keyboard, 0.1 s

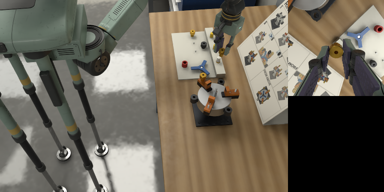R 263 806 841, -1 100 0, -74 -1 68, 23. Base. Camera 1009, -3 79 61, 100 4 0

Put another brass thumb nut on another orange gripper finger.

> d6 r2 s22 q8 x10
